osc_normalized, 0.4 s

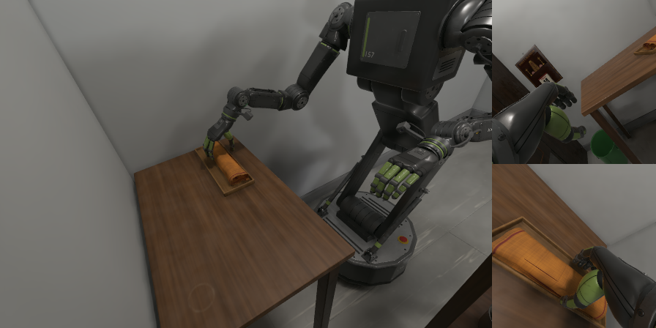R 610 -245 54, 4 -6 -100, 100 5 4, 73, tips 15 3 124, 21 90 125, 4 90 125, -13 91 122, -28 93 108. L 348 252 87, 57 0 -82, -82 -1 -57, 52, tips 15 -13 125, 21 -80 125, 4 -80 126, -13 -81 122, -28 -83 109. Base. Camera 809 502 549, -29 -75 -60, -88 46 -14

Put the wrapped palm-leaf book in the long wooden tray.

[-0.049, 0.027, 0.181, 0.012, -0.180, 0.000, -0.51, 0.000, 0.000, 0.000, 0.000, 0.000, 0.000, 0.000, 0.000, 0.000, 0.000, 0.000, 0.000, 0.000, 0.000, 0.000, 0.000, 0.000, 0.000, 0.000, 0.000, 0.000, -0.08, 0.000, 0.000, 0.000, 0.000, 0.000, 0.000, 0.000, 0.000, 0.000, 0.000, 0.000, 0.000, 0.000, 0.000, 0.000, 0.000, 0.000, 0.000]
